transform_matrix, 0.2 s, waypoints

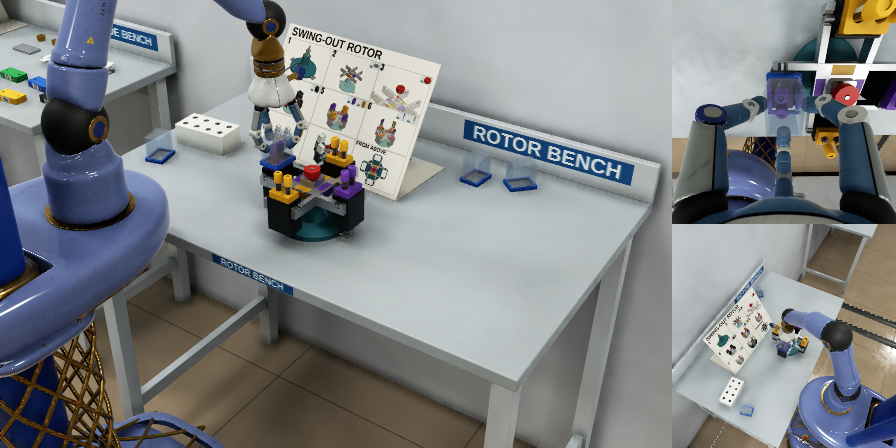R 416 -146 163, 3 0 -100, -51 -86 -1, 41, tips 0 -29 146, 25 16 146, -23 13 145. Base. Camera -783 -1144 943, 69 49 -53, 57 -82 -1
matrix: 0.857 -0.514 0.031 0.416 -0.514 -0.858 -0.001 -0.146 0.028 -0.015 -1.000 0.163; gripper: 0.041; thumb: 0.000 -0.029 0.146; index: 0.025 0.016 0.146; middle: -0.023 0.013 0.145
base: 0.000 0.000 0.000

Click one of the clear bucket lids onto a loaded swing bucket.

matrix: 0.857 -0.515 0.034 0.416 -0.515 -0.857 0.000 -0.146 0.029 -0.018 -0.999 0.170; gripper: 0.027; thumb: 0.001 -0.013 0.139; index: 0.006 0.004 0.137; middle: -0.006 0.004 0.138
